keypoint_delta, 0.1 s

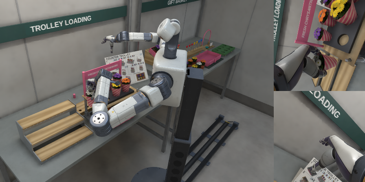R -203 706 1785, -32 91 28, -68 -43 60, 96, tips 15 -12 123, 21 106 124, 4 106 125, -13 107 122, -28 104 102. L -243 808 1219, -41 90 -12, 28 0 -96, 63, tips 16 -7 125, 24 -84 126, 7 -85 126, -10 -43 56, -22 -42 51. Base. Camera 1132, 3 53 85, 100 -6 0

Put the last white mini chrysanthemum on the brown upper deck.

R500500500 L536478532496500513504500484t500487499i499506500m500508499r500500500l500500500 B500500500
